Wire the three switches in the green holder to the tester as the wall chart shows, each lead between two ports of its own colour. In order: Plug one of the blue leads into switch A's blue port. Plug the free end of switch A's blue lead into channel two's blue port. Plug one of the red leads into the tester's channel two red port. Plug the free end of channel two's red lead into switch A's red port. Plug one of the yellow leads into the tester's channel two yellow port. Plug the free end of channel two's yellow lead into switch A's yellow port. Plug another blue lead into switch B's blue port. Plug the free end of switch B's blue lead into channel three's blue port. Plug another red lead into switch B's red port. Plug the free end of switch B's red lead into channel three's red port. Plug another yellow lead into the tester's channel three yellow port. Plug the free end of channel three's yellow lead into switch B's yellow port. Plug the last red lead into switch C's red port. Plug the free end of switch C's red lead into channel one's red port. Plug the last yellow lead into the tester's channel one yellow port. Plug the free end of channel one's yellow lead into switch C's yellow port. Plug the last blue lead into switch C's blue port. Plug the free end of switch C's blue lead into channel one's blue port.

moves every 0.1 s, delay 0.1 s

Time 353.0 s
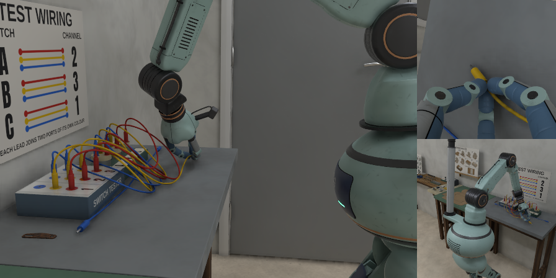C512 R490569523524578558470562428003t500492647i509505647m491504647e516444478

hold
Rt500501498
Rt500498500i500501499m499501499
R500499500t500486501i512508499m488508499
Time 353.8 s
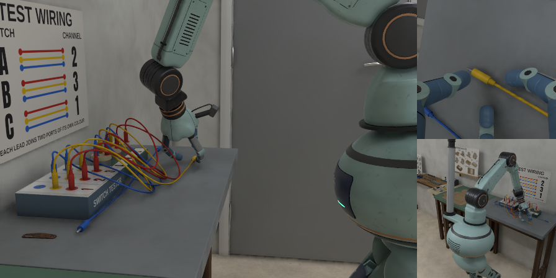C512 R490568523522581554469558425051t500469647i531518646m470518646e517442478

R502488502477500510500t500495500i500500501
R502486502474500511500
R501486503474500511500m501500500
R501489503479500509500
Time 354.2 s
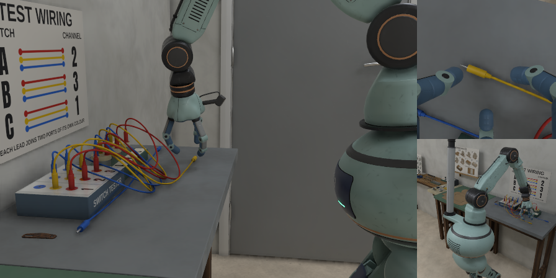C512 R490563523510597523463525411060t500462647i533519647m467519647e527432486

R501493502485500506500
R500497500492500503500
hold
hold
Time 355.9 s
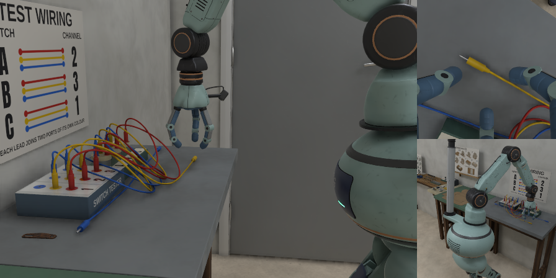C512 R491561525501600505484505401057t500460647i530517648m470517648e534429492

Rt500498500i490495500m509494500
Ri489494499m510494499
Ri489493498m511494498
Ri491495498m510495498
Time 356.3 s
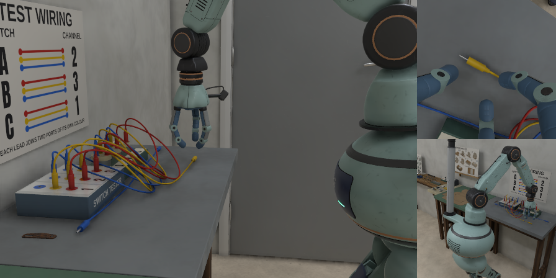C512 R491561525501600505484505401042t500457647i519511649m480511648e534429492

hold
Ri497498499
Rm501499500
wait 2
R501510500
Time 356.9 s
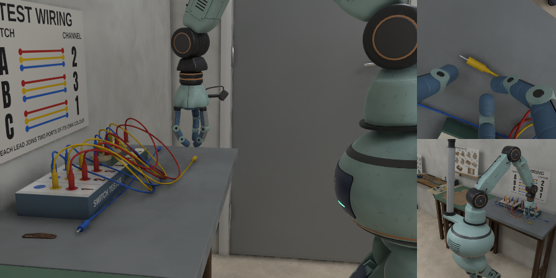C512 R491561525501600505484505401031t500457647i512507647m488507647e534429492

R501519500
R501521500
R500517500
R500514500
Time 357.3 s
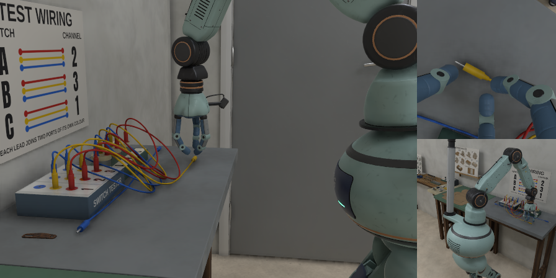C512 R491567525501600505484505401031t500457647i512507647m488507647e531433494

R500511501
R500507501
R500504500
hold
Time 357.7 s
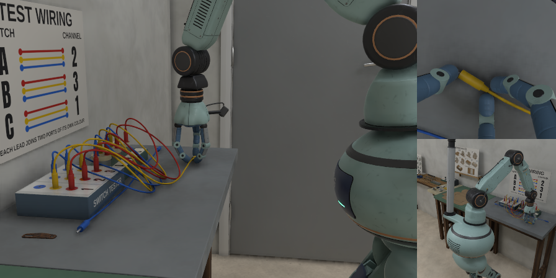C512 R491572525501600505484505401031t500457647i512507647m488507647e528436496

hold
Rt500501499
Rt500502499i495497500m507496499
Rt500503499m507496500
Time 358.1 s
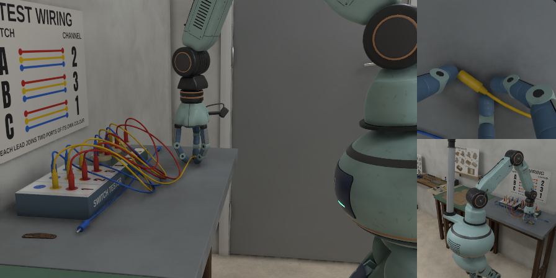C512 R491572525501600505484505401031t500456647i512507647m488507647e528436496

Rm507496500
Rt500502500i495497499
Rt500501501i493497499m503499499
Rt500500501i492497497m502499497
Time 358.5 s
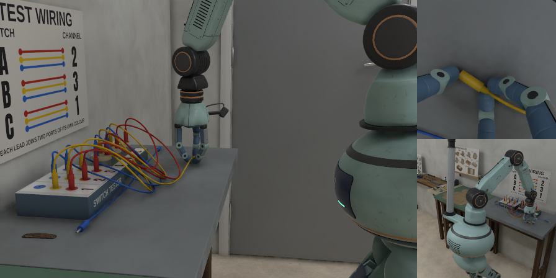C512 R491572525501600505484505401023t500458646i509505647m493504648e528436496

Rt500499501i491497496m501500497
Rt500499501i491497495m500502498
Ri495498495m500502498
Ri501500499m501501500
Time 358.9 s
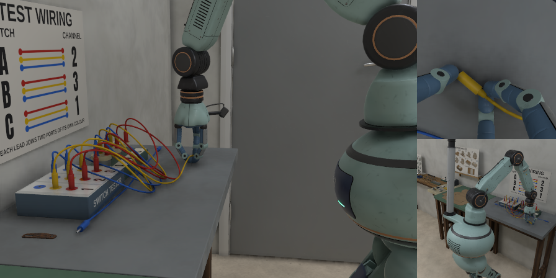C512 R491572525501600505484505401021t500457647i503503646m493504646e528436496

Rt500500499i503501501
Rt500501498i503502502m502499501
Rt500502497i502501501
hold
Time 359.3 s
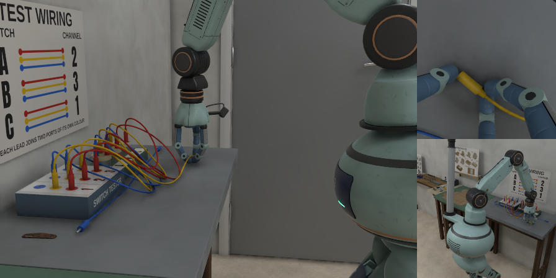C512 R491572525501600505484505401024t500457647i506503646m492505647e528436496

R500500500501500500500t500501499
R501499499509501498500t500499501m502498499
R501498498518500497500t500499502m503497499
R500497497523500496500t500499502m502498499
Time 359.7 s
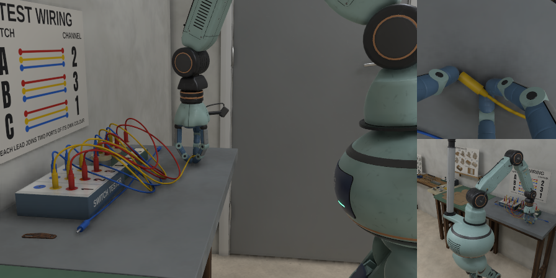C512 R491572525502599510484511402023t500458645i507504646m493504647e528436494

R499497496525500496500m501500500
R498498497527500496500m499501500
R498498498529500496500
R497498498531500496500
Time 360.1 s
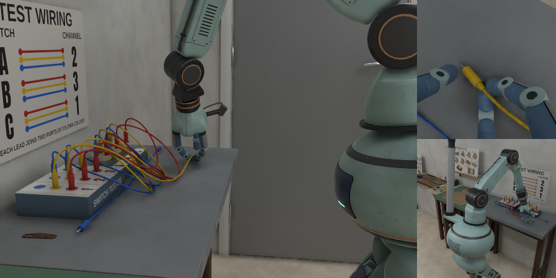C512 R492571525508589544486545412023t500457647i507504646m494503646e522437483

R498499497534500495500
R498500497533499495500
R499500497523499497500
R500500498510500499500
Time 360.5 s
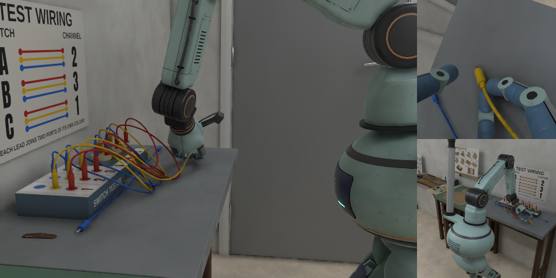C512 R491569525513560579491580441024t500457647i507504646m493504647e511450472

hold
hold
R500500500
hold
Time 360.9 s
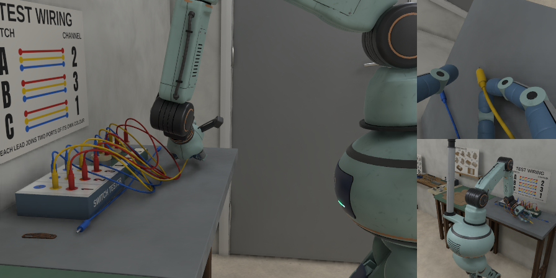C512 R491569524513553584491585448024t500457647i507504646m493504647e509453470

Rt500517500
Rt500511503
Rt500512502
Rt500514500
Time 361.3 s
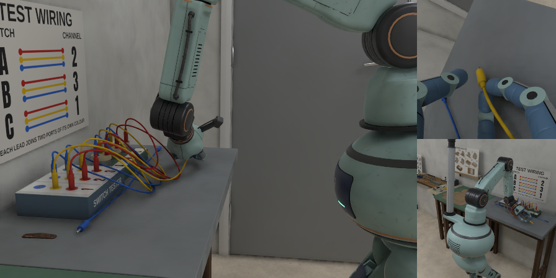C512 R491569524513553584491585448016t500468648i507504646m493504647e509453470

Rt500517498
Rt500514498
hold
hold
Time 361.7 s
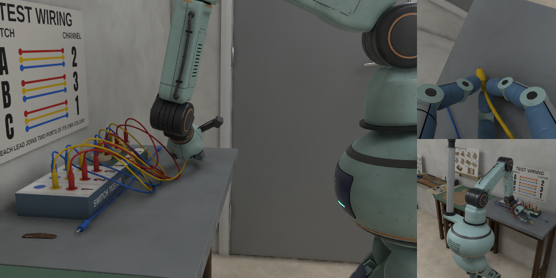C512 R491569524513553584491585448005t500485647i507504646m493504647e509453470

hold
hold
R500488500497497499500t500506500i496498500m505498500
R500475500494494498500
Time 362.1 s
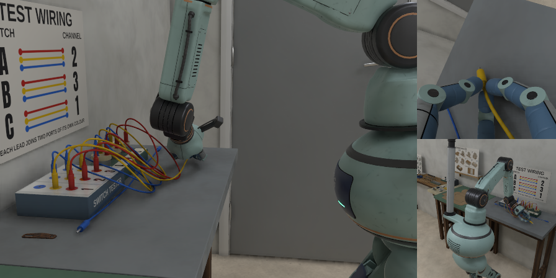C512 R491569524513553584492585448004t500487647i507504646m493504647e509453470

R499462501490490497500t500504500i495498500
R496454502486487496500t500505497i494497497m506497497
R492447502482484494500t500509496i489494494m511494494
R489446502480482493500t500509496
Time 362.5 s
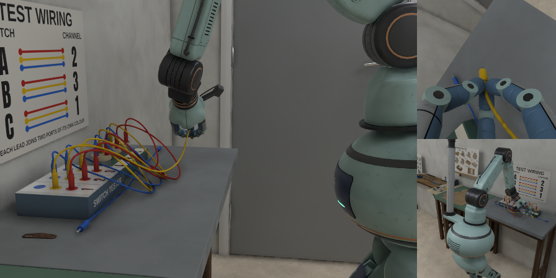C512 R489551525503567575506574433001t500489648i506504648m494504648e522435472

R484451503480481493500
R478456505480481494500m510494494
R471463506480481494500
R464469506481481494500
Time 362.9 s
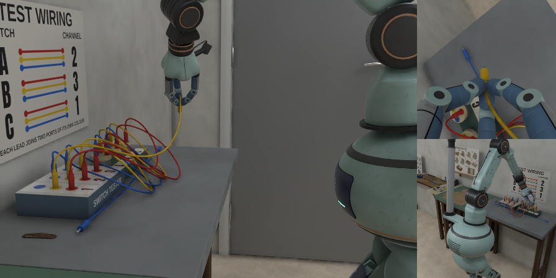C512 R483534525493584554529554421000t500490648i506504648m495504648e543417474

R457476507480481493500
R447484508479480493500
R440497510479480494500
R439516510481482495500
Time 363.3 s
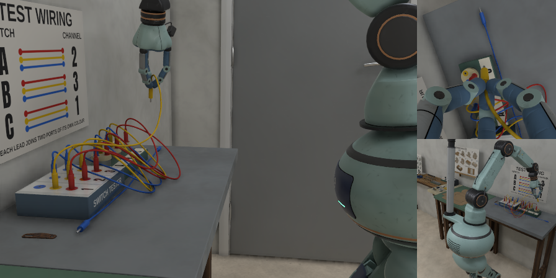C512 R460522528491597521559522422000t500490648i506504648m495503648e539420481

R451532507486486496500
R471541502491491498500
R489540499496496499500
R498532499
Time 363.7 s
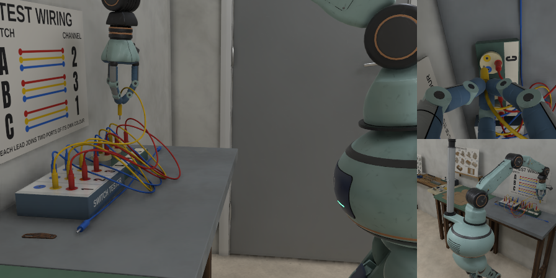C512 R443536530494600502572505431000t500490648i506504648m495503648e521443493

R500522499
R500511500500500501500
hold
hold
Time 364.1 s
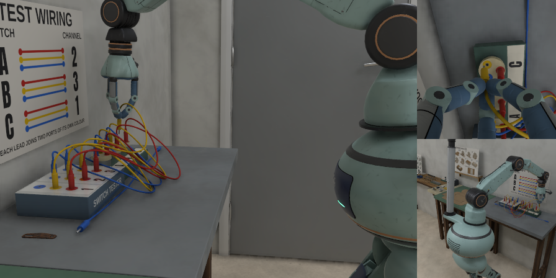C512 R443543530494600501573505432000t500490648i506504648m495503648e519447494

hold
R502503498
R503506496
R502506497
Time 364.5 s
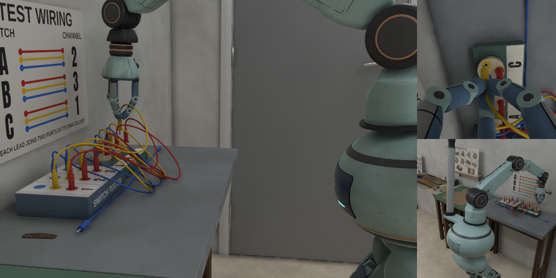C512 R443544529494600501573505432000t500490648i506504648m495503648e519447494

R500505499
hold
R500501500
hold
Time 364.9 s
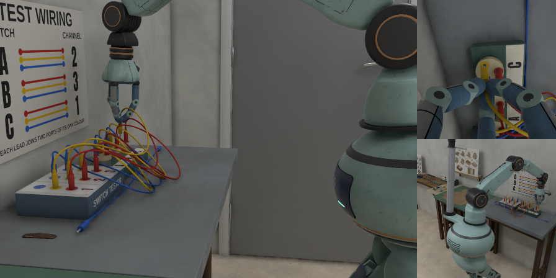C512 R443546529494600501573505432000t500490648i506504648m495503648e519447494

hold
R500502500
R500503500
R500504499
R500503499
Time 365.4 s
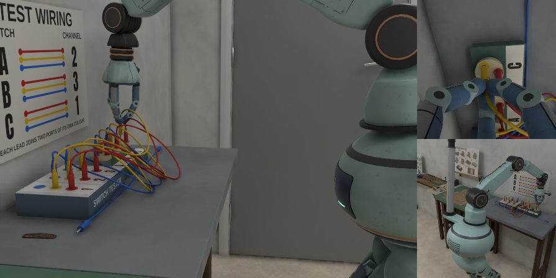C512 R443547529494600501573505432000t500490648i506504648m495503648e518448494

R500502500
R499502501
R499503501
R499503501
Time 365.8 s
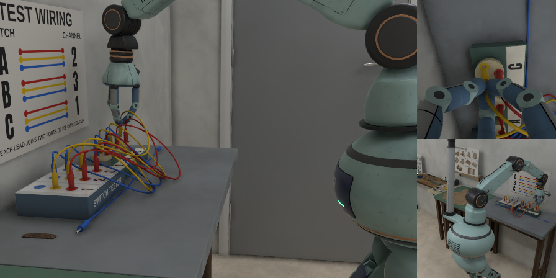C512 R443548529494600501573505432000t500490648i506504648m495503648e518448494

R499503502
R498504503
R498506503
R498508503
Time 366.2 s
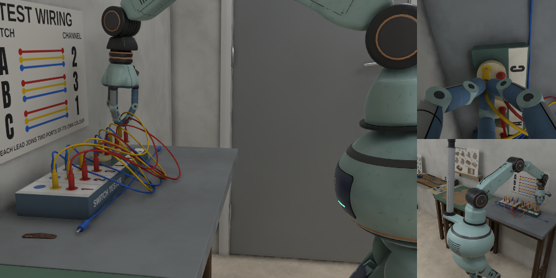C512 R443549530494600501573505432000t500490648i506504648m495503648e517449495

R499510501
R501513500
R501512499
hold
